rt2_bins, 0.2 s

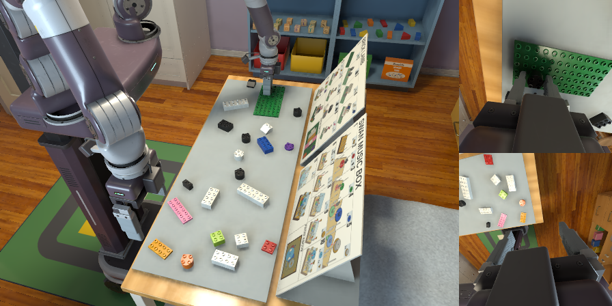R 350 -399 330, 0 0 -100, 0 -100 0, 94. L 414 445 37, -1 0 -100, 4 -100 0, 39. Base. Camera 640 -741 873, -23 67 -70, 96 27 -6

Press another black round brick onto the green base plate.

0 128 128 128 128 128 128 0 134 123 142 128 128 135 148 128 128 128
